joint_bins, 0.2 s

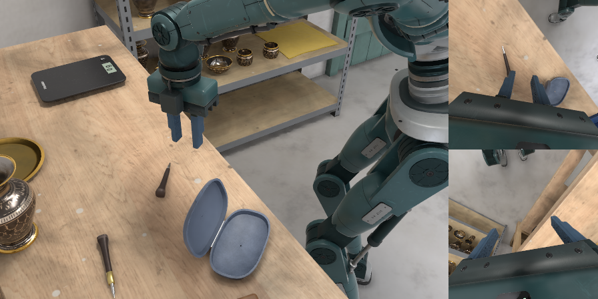R joints 97 7 -82 83 -84 100 -103, 442 36 212, 0 0 -100, 0 100 0, 110. L joints -34 122 16 105 -68 64 -79, 414 397 118, -1 0 -100, -98 22 1, 33. Torso joints 430. Camera 183 968 594, 21 -74 -64, -97 -26 -1

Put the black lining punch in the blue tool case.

128 128 128 128 128 128 128 255 105 137 134 110 136 115 148 77 128
